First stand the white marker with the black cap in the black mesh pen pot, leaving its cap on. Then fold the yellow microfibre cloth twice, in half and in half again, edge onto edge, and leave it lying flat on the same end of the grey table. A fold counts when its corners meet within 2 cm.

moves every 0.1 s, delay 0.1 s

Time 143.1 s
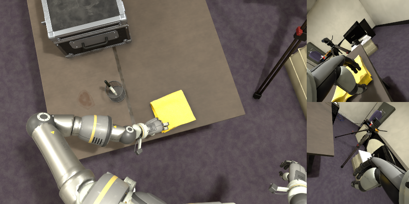C578 R615732238500600500550501587011t512528605i520551605m505551605r492534555l482533550e621687140 L507782280523597508410525465037t512486604i520436605m506436605r492466555l482468550e405711276

L491503515503500492500
L488504519504500489500
L487504521504500488500
L488504518504500490500e487508482
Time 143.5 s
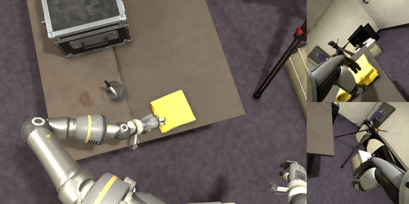C578 R615732238500600500550500587011t512528605i520551605m505551605r492534555l482533550e621687140 L503783287535593513413537467037t512486604i520436605m506436605r492466555l482468550e401711272

L489503515504500492500e490510482
L493502511503500494500e492511484
L496502505501500497500e496507491
hold
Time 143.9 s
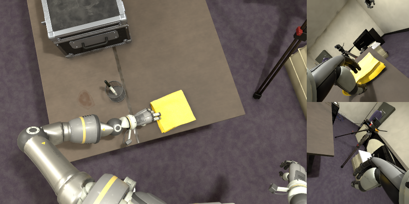C578 R615732238500600500550500587011t512528605i520551605m505551605r492534555l482533550e621687140 L500784292544588517417547469037t512486604i520436605m506436605r492466555l482468550e396715265

hold
hold
hold
L504505507499500501500
L507510514499500502500
